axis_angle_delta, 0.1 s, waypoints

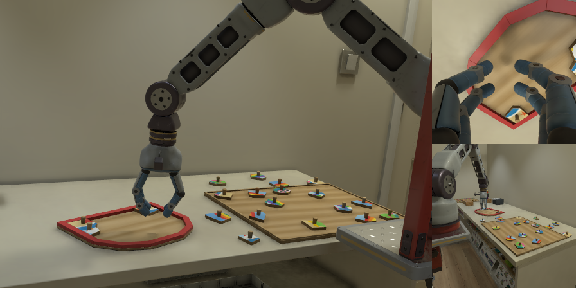R 676 473 66, 1 0 -100, 45 89 1, 28, tips 18 -22 146, 18 22 147, -18 22 146, -18 -22 146. Camera -451 1001 478, 84 -50 -20, -49 -87 9

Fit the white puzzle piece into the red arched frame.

position: -4.2 -11.4 0.0; rotation: -0.01 0.01 1.00 34.3; gripper: 2.9; index: 0.0 0.0 0.0; middle: 0.0 0.0 0.0; ring: 0.0 0.0 0.0
